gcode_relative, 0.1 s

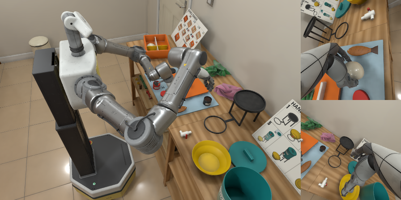R 554 -332 1241, 0 0 -100, 100 0 0, 104, tips 9 -10 133, 25 112 135, 7 113 135, -11 113 131. L 568 -62 912, 2 25 -97, -67 73 17, 36, tips 12 -13 134, 17 -82 135, 7 -47 70, -11 -45 62. Base. Camera 144 -972 1919, 20 66 -72, 96 -28 0

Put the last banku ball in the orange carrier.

T2 G91 G1 X0.2 Y4.8 Z19.2 A0.0 B0.0 C0.0 S21.1
T2 M100 (middle) 0.0 -1.0 -1.0
